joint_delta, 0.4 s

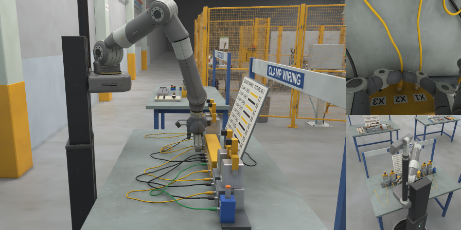R joints 50 58 19 113 -24 18 -105, 468 -197 899, 7 18 -98, 15 97 19, 0, tips 0 -15 158, 30 113 166, 0 7 160, -30 113 166. Torso joints 971. Base. Camera 60 -1640 1409, 19 96 -22, 98 -19 0

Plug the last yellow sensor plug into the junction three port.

R497502503486499511498500t500503498i500503499m500495497r500502499 B500500500
